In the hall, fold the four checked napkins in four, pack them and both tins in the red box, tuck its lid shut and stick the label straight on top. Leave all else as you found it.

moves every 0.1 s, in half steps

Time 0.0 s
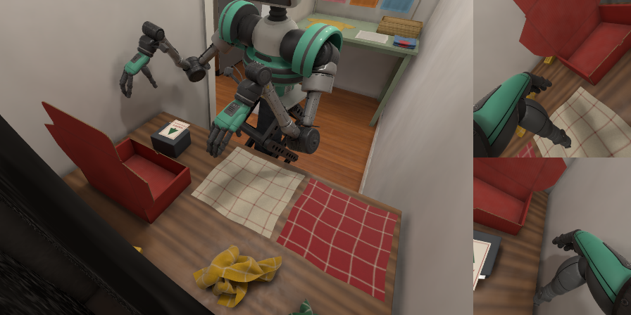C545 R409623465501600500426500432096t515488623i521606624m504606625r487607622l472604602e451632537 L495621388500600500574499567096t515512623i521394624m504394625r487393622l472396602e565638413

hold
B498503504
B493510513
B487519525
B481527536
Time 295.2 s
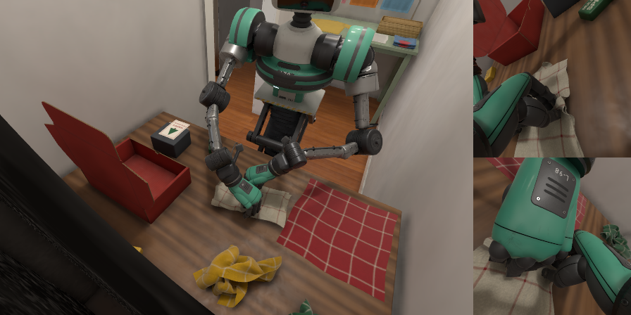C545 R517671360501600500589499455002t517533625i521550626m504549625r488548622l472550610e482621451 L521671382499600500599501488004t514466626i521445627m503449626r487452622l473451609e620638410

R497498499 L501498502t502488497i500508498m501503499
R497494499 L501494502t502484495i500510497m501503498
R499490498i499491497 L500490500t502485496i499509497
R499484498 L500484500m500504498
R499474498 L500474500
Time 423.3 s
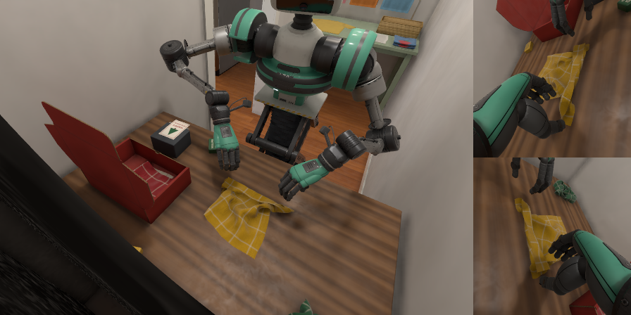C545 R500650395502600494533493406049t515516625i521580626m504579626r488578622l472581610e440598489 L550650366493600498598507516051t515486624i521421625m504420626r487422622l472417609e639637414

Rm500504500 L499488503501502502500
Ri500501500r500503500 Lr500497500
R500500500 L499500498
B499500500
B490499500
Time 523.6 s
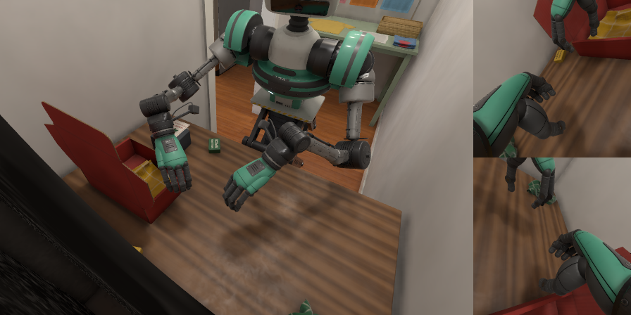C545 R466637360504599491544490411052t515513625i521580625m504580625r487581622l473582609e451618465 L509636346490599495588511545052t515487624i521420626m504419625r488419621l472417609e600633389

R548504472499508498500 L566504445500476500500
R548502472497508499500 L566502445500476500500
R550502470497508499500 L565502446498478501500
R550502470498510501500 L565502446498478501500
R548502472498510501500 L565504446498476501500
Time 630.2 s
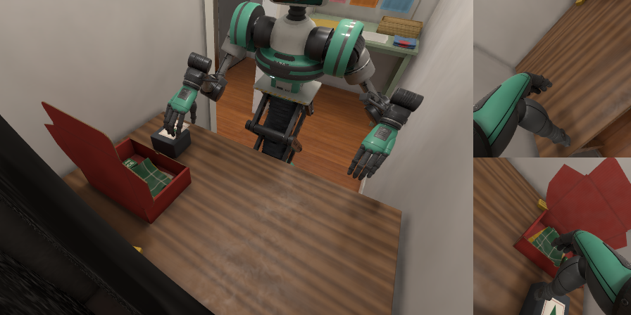C545 R462630416489599495458491410090t515494625i521599626m503599625r487600621l472600605e477640503 L602634379497600496568505574096t515510624i521396624m503395626r488395622l472397603e654633458

R598498523494496495500
R597498521495496496500e509510516
R597498521495496496500e502504513 L500500500
R595498522495496496500
R595498522494496495500
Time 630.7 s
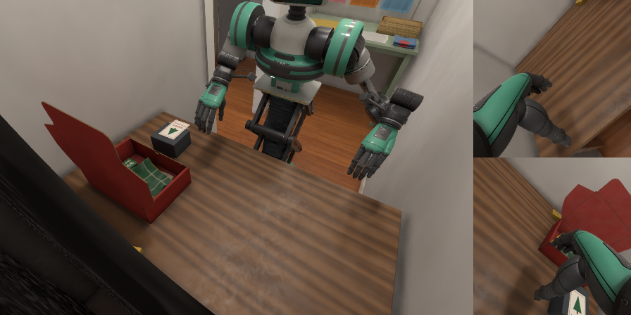C545 R487629421493599489461487409090t515494625i521599626m503599625r488600621l472600605e481643507 L602634379497600496568505574096t515510624i521396624m503395626r488395622l472397603e654633458

R575496517e512506499
R537498508499498498500e497498499
hold
hold
hold
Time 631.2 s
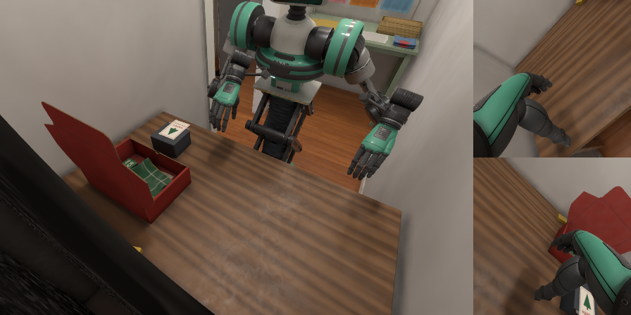C545 R497629424494599487462486409090t515494625i521599626m503599625r488600621l472600605e483644507 L602634379497600496568505574096t515510624i521396624m503395626r488395622l472397603e654633458

hold
hold
B500501495
B502502487
B503503478
B504504470
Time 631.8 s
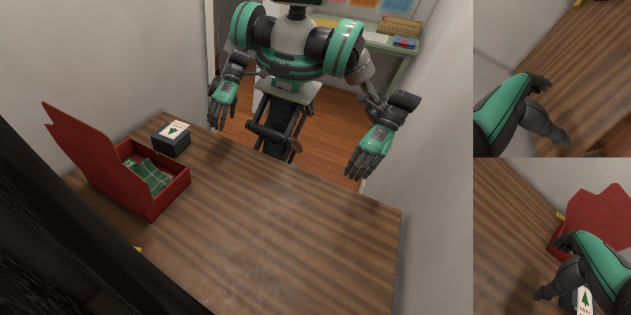C545 R494629425494599487459486410090t515494625i521599626m503599625r488600621l472600605e483644509 L597633377497600496570505571096t515510624i521396624m503395626r488395622l472397603e652633454

B506506461
B507507452
B508508444
R500500500 B509509437
B510509431
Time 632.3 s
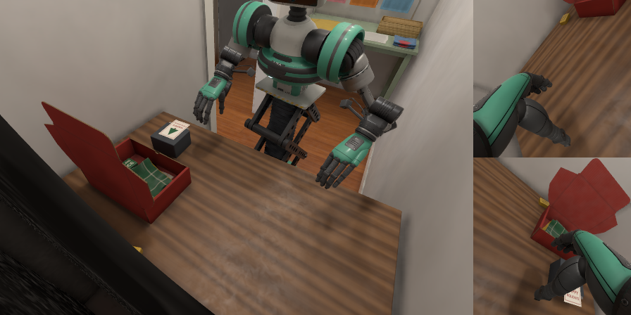C545 R481629434492599489443486419090t515494625i521599626m503599625r488600621l472600605e485644518 L574633368496600497582505557096t515510624i521396624m503395626r488395622l472397603e642633433

B510510426
B511511422
B512511419
B513511417
B512512416
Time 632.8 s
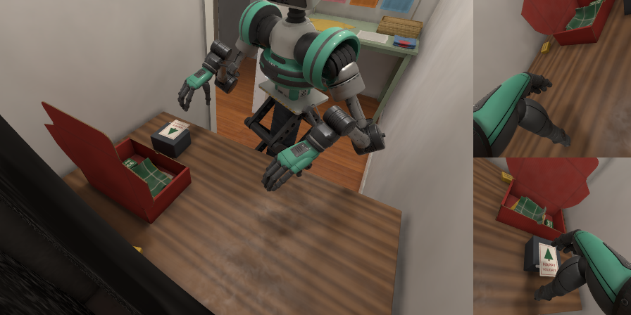C545 R464629453489599492422486439090t515494625i521599626m503599625r488600621l472600605e492644532 L534634363495600498595505532096t515510624i521396624m503395626r488395622l472397603e618633406

B512512416
B512511417
B512511418
B511510422
B511510426
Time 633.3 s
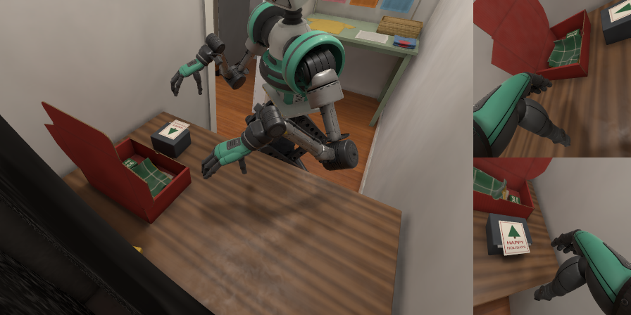C545 R452629476487599495408486465090t515494625i521599626m503599625r488600621l472600605e503644544 L492634370495600500600505502096t515510624i521396624m503395626r488395622l472397603e585633386

B510510431
B509509437
B508508445
B507507452
B506505460
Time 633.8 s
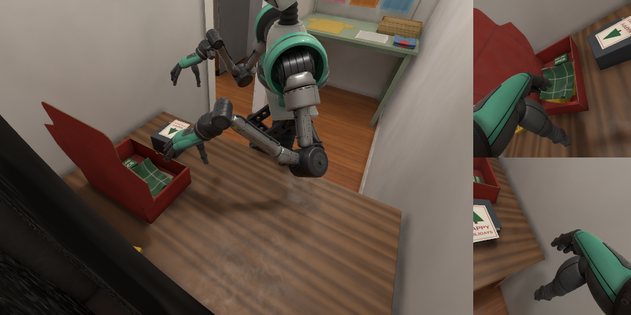C545 R448629495486599498402486486090t515494625i521599626m503599625r488600621l472600605e513644550 L464634382495600501598505480096t515510624i521396624m503395626r488395622l472397603e559633378

B505504468
B503503477
B501502487
hold
hold
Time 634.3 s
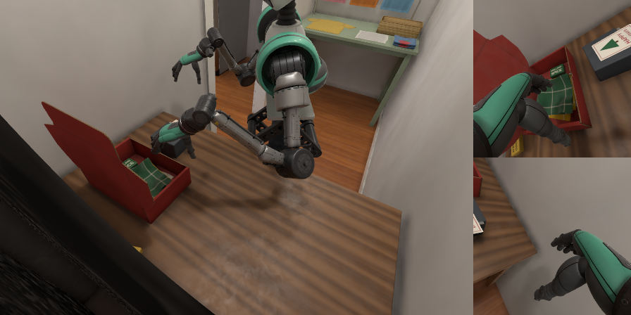C545 R448629502486599499401486493090t515494625i521599626m503599625r488600621l472600605e517644552 L456634388495600501596505473096t515510624i521396624m503395626r488395622l472397603e550633377

hold
hold
L525502473
L552504445
L565504431500498500500
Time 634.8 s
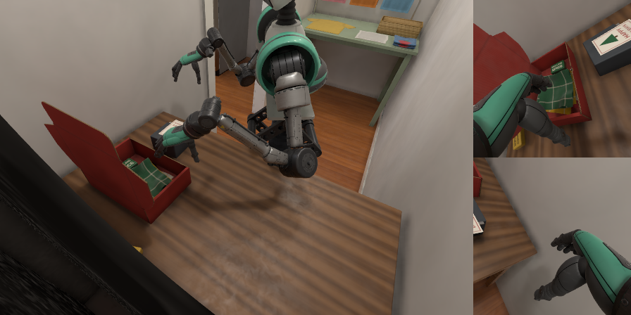C545 R448629502486599499401486493090t515494625i521599626m503599625r488600621l472600605e516644552 L461634383495600501596505473096t515510624i521396624m503395626r488395622l472397603e554634379

L565504431
L563504430
L562504431499498498500
L563504433
L560506432
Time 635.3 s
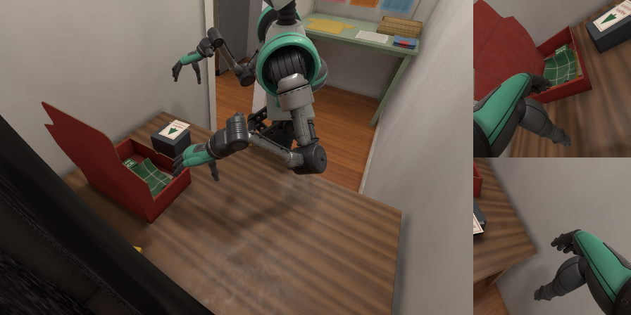C545 R448629502486599499401486493090t515494625i521599626m503599625r488600621l472600605e516644552 L477635365495600501597506474096t515510624i521396624m503395626r488395622l472397603e564636384

L537510426499498498500
L512516422497498499500
L498518419497498499500
L496520420496498501500
L498518419496498501500
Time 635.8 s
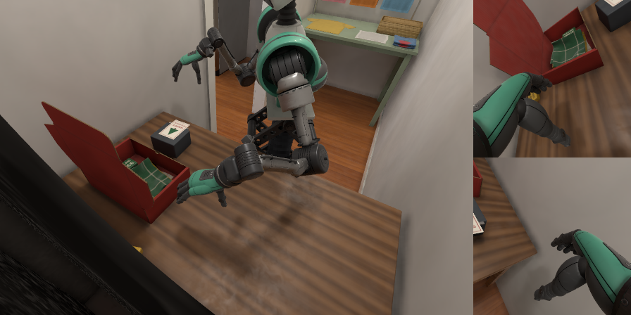C545 R448629502486599499401486493090t515494625i521599626m503599625r488600621l472600605e516644552 L482639344495600500597505476096t515510624i521396624m503395626r488395622l472397603e563633381

L496518420496498501500
L480522424496498501500
L460528428494498499500
L451530429493498500500
L451530429493498500500
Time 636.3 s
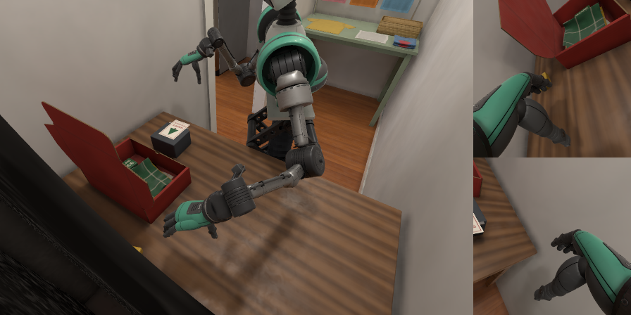C545 R448629502486599499401486493090t515494625i521599626m503599625r488600621l472600605e517644552 L475646324495600496597504477096t515510624i521396624m503395626r488395622l472397603e555627372

L451530429493498500500
L452530434493498500500
L451522453
L450514476
L452510490
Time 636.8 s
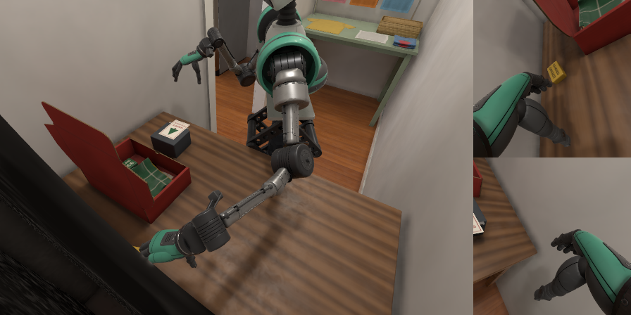C545 R448629502486599499401486493090t515494625i521599626m503599625r488600621l472600605e516644552 L463653310495600493597503478096t515510624i521396624m503395626r488395622l472397603e542619365

L451510492
L451510492
L451510492
L455508504
L457504515
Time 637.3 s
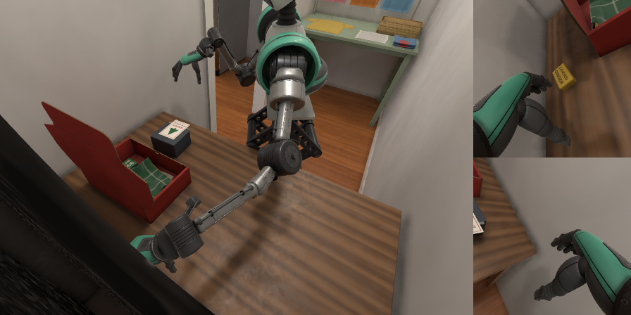C545 R448629502486599499401486493090t515494625i521599626m503599625r488600621l472600605e516644552 L450655308495600493597503478096t515510624i521396624m503395626r488395622l472397603e532615363

L459504521
L457504522
L458504524
L458504524
L458504524
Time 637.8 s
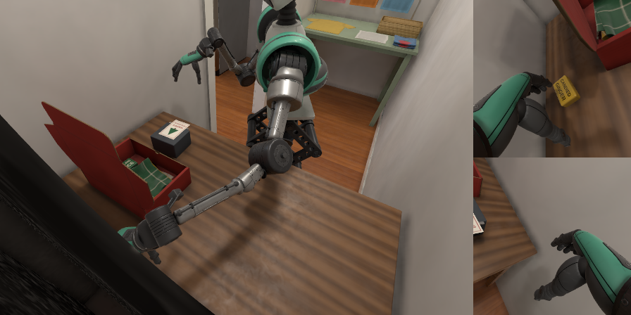C545 R448629502486599499401486493090t515494625i521599626m503599625r488600621l472600605e516644552 L439657314495600492597503478096t515510624i521396624m503395626r488395622l472397603e526614364

L457504522
L457504522
L459502521
L476500514
L492500506
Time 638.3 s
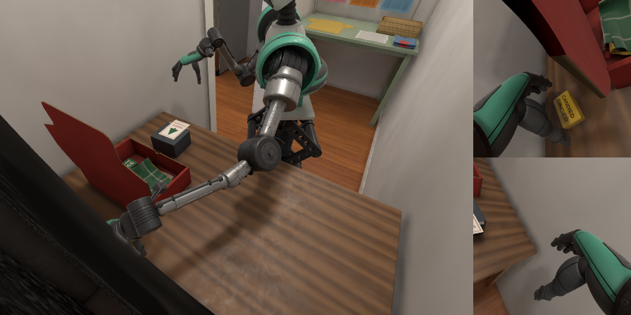C545 R448629502486599499401486493090t515494625i521599626m503599625r488600621l472600605e516644552 L429658319495600492597503478096t515510624i521396624m503395626r488395622l472397603e519614366

hold
hold
L498508504
L496518508
L494524509500498500500
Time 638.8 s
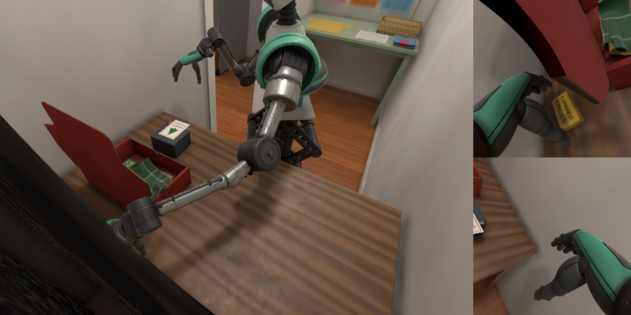C545 R448629502486599499401486493090t515494625i521599626m503599625r488600621l472600605e516644552 L428660320495600492597503478096t515510624i521396624m503395626r488395622l472397603e519615367

L494524509
L497524507
L499524503
L500524500
L500522500
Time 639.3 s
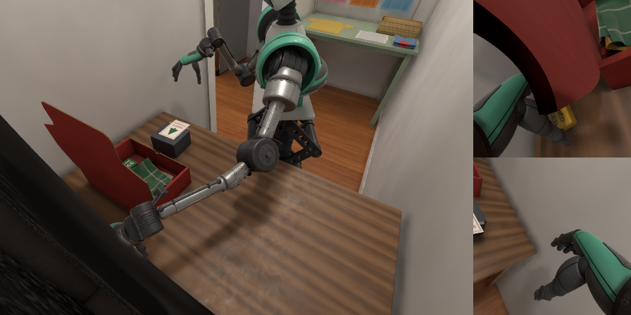C545 R448629502486599499401486493090t515494625i521599626m503599625r488600621l472600605e516644552 L428666321495600492598503479096t515510624i521396624m503395626r488395622l472397603e518617368

L500522500
L502522499
L500514500
hold
hold
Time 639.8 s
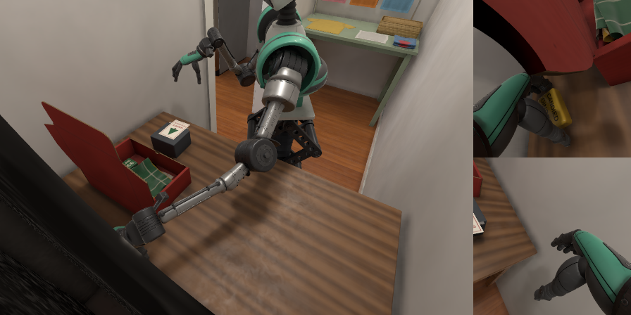C545 R448629502486599499401486493090t515494625i521599626m503599625r488600621l472600605e516644552 L427671321495600492598503479096t515510624i521396624m503395626r488395622l472397603e517618369

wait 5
Lt500493501i500508501m501504500r500505500l500504502
hold
Li500507500m500504499r500504500
Lt500497500i500505500m500504500r500504500
Lt500497500i500506500m500505500r500505500
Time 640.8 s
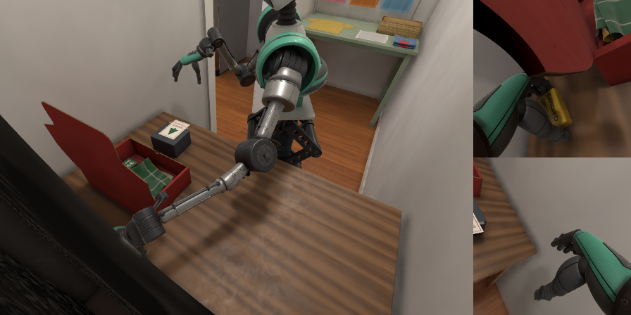C545 R448629502486599499401486493090t515494625i521599626m503599625r488600621l472600605e516644552 L427671321495600492598503479084t515502625i521406625m504401625r488401622l472401605e517618369

Lt500497499i500506500m500505500l500497499
Lt500497500i500506500m500505500r500505500l500496498
Lt500496500i500506500m500505500r500505500
Lt500499500i500501500m500505500r500505500
Lm500505500r500505500
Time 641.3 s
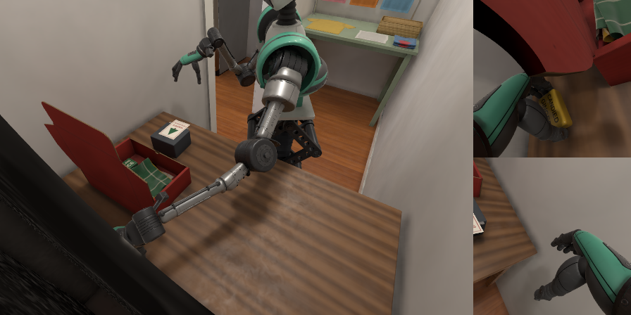C545 R448629502486599499401486493090t515494625i521599626m503599625r488600621l472600605e516644552 L427671321495600492598503479074t515500624i521412625m504409625r488409622l472397603e517618369

Lm500505500r500505500
Lm500505500r500505500
Li500501500m499500500r499500500
Lt500489501i500505501m500501500r500501500l500501500
Lt500480500i499509500m500503499
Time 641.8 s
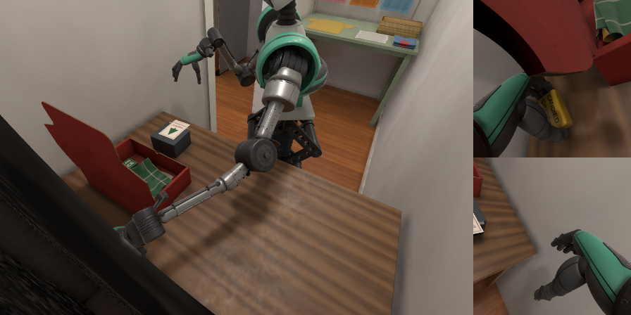C545 R448629502486599499401486493090t515494625i521599626m503599625r488600621l472600605e516644552 L427671321495600492598503479072t515500624i521412625m504412625r487412622l472398604e517618369

Lt501475499i499513499m501506499r500503500l500502501
Ll500503501
Lt500477499m500507499
Ll500502501
L500494500i500513500l499503501
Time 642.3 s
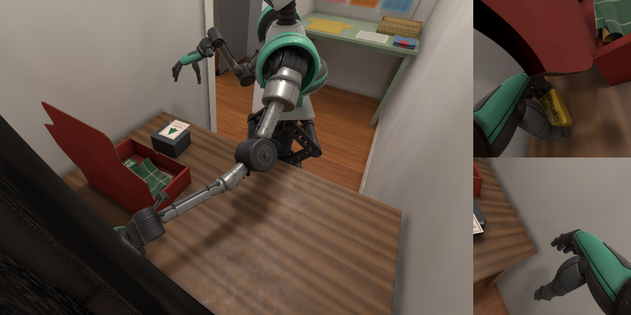C545 R448629502486599499401486493090t515494625i521599626m503599625r488600621l472600605e516644552 L427671321495600492598503479070t515497624i521413625m504412625r487412622l473406607e517618369

L501484502
L501476502l499500500
L502474499l500505501
L509474496
L522474490
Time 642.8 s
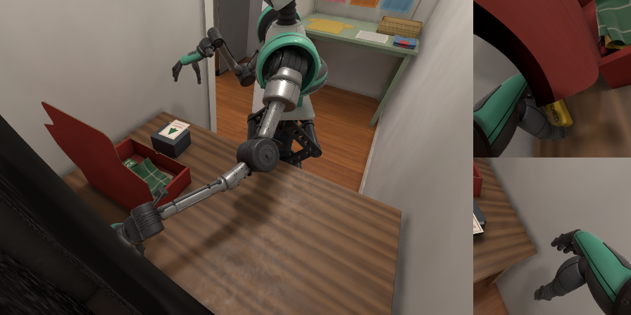C545 R448629502486599499401486493090t515494625i521599626m503599625r488600621l472600605e516644552 L428665321495600492598503479070t515497624i521413625m504412625r487412622l472412609e519617368

L534476486
L536476485t499477499r501504500l500502500
L536478485
L536478485
L529482490l500502500
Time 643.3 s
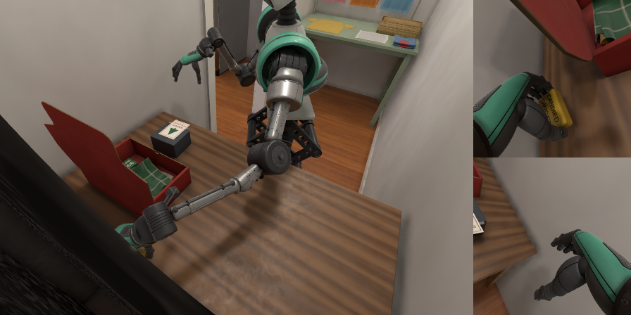C545 R448629502486599499401486493090t515494625i521599626m503599625r488600621l472600605e516644552 L437660317495600492598503479070t515497624i521413625m504412625r488412622l472415609e527617365

L515490494
hold
hold
hold
L534490489
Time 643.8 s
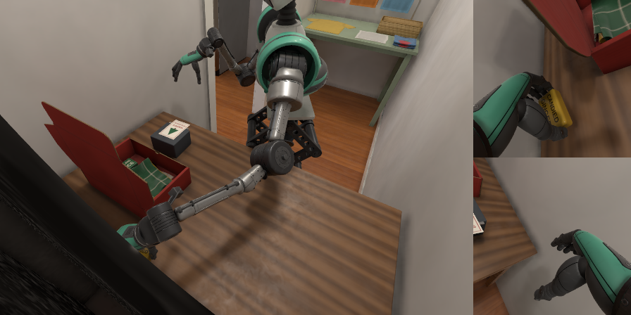C545 R448629502486599499401486493090t515494625i521599626m503599625r488600621l472600605e516644552 L440658316495600492598503479070t515497624i521413625m504412625r488412622l472417609e528617365

L570482479
L589478471
L588478476
L573476503
L561478533
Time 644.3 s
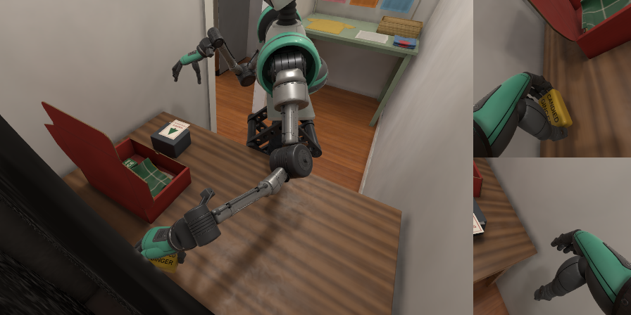C545 R448629502486599499401486493090t515494625i521599626m503599625r488600621l472600605e516644552 L460653313494600492598504479070t515497624i521413625m504412625r488412622l472417609e542620365

L557476548
L559476551
L558476550
L555476552e554520529
L535476566502494499500
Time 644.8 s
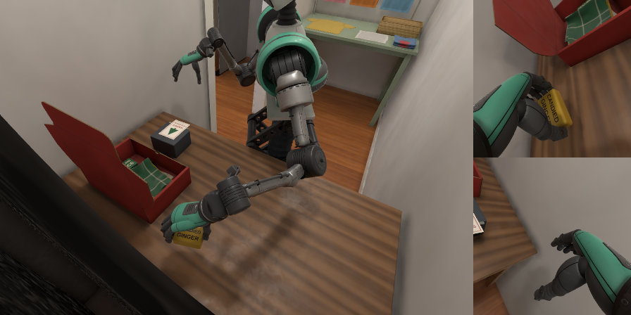C545 R448629502486599499401486493090t515494625i521599626m503599625r488600621l472600605e516644552 L475646326495599492598504479070t515497624i521413625m504412625r488412622l472417609e557627373

L517478581502486499500
L508476589502482499500
L506476590502482499500
L506476590502482499500
L501478587502480499500
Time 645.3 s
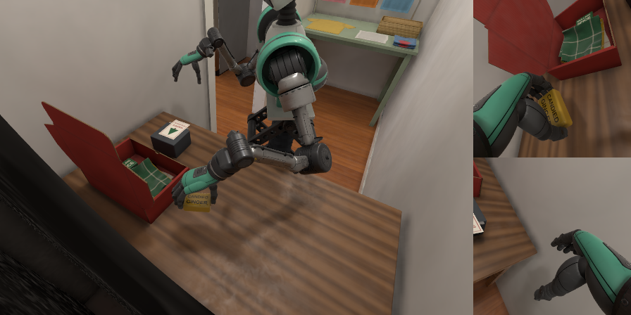C545 R448629502486599499401486493090t515494625i521599626m503599625r488600621l472600605e516644552 L477640350497600491600503496070t515497624i521413625m504412625r488412622l472417609e566633383

L477484576501476502500
L450492566501474502500
L434496560503472501500
L433496558502472499500
L434496560500470500500
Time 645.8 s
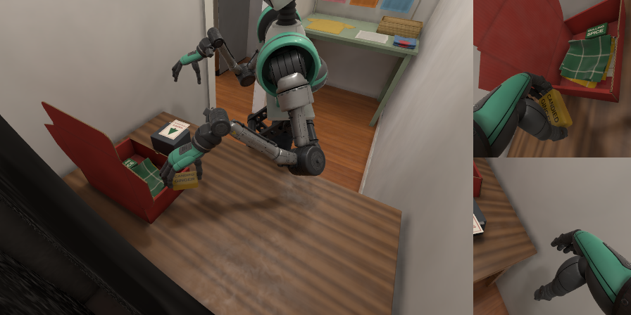C545 R448629502486599499401486493090t515494625i521599626m503599625r488600621l472600605e516644552 L463639366499600491598503521070t515497624i521413625m504412625r488412622l472417609e560635382

L435496561501470502500
L434496560501470502500
L433496558501472502500
L426498551500470500500
L418500544500468500500
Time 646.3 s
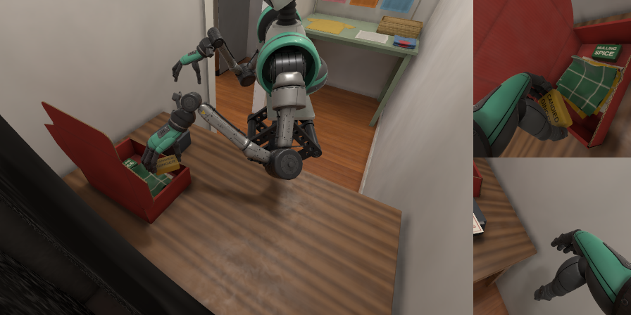C545 R448629502486599500401486493090t515494625i521599626m503599625r488600621l472600605e516644552 L445638381502600491588503547070t515497624i521413625m504412625r488412622l472417609e540632375

L413500540501468502500
L413502540501468502500e392498530
L415502542501470502500
L415502542501470502500
L415504542501468502500
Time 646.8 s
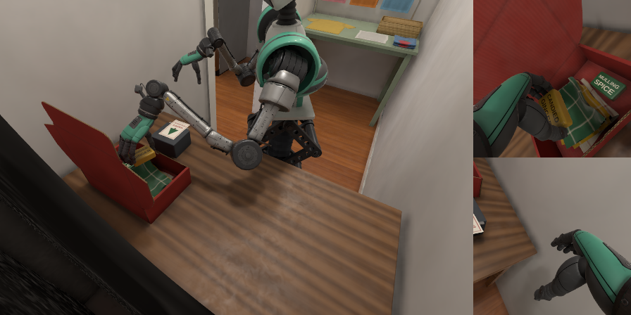C545 R448629502486599500401486493090t515494625i521599626m503599625r488600621l472600605e516644552 L422639391504600492571503571070t515497624i521413625m504412625r488412622l472417609e511630383

L417504542500470500500
L430512536498478501500
L446522527499484503500
L455528523501488502500
L457528522501490502500
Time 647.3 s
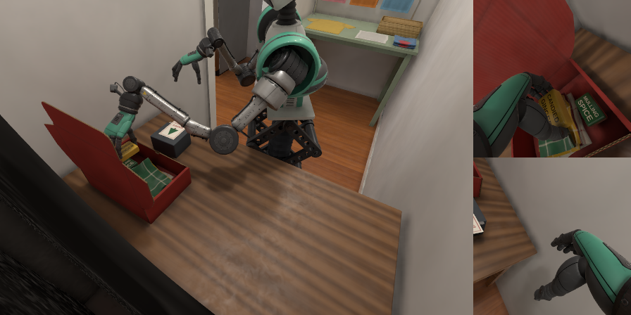C545 R448629502486599499401486493090t515494625i521599626m503599625r488600621l472600605e516644552 L406644399506600492556503583070t515497624i521413625m504412625r488412622l472417609e494627397

L455528523500488500500
L457526522500488500500m501506500r500503500
L473516514
hold
hold
